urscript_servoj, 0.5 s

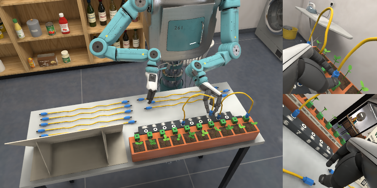R joints 36 53 -68 134 -4 -96 81, 405 -255 79, 16 -20 -97, 95 -23 21, 13, tips 15 27 124, 15 66 126, 7 44 74. L joints 44 0 -66 84 -30 -88 152, 583 -9 136, 79 -36 -49, -39 -92 4, 1, tips 14 -35 124, 16 -58 125, 7 -45 63. Torso joints 331. Base. Camera 1208 -446 987, -68 12 -72, 19 98 -1
servoj([0.6252, 0.9285, -1.1853, 2.3339, -0.0616, -1.6713, 1.4140]) # right
rq_move(221) # right
set_thumb([0.015, 0.027, 0.124]) # right
set_index([0.015, 0.066, 0.126]) # right
set_middle([0.007, 0.044, 0.074]) # right
servoj([0.7709, 0.0082, -1.1436, 1.4653, -0.5232, -1.5337, 2.6517]) # left
rq_move(251) # left
set_thumb([0.014, -0.035, 0.124]) # left
set_index([0.016, -0.058, 0.125]) # left
set_middle([0.007, -0.045, 0.063]) # left
set_torso([0.331])
set_base([0.000, 0.000, 0.0000])

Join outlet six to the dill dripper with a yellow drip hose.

servoj([0.7314, 0.8284, -1.2824, 2.2719, -0.0329, -1.8221, 1.1228]) # right
rq_move(220) # right
set_thumb([0.015, 0.026, 0.124]) # right
set_index([0.015, 0.066, 0.125]) # right
servoj([0.8145, -0.0224, -1.1258, 1.3140, -0.5018, -1.4283, 2.6837]) # left
rq_move(255) # left
set_thumb([0.018, -0.059, 0.113]) # left
set_index([0.021, -0.032, 0.114]) # left
set_middle([0.007, -0.046, 0.062]) # left
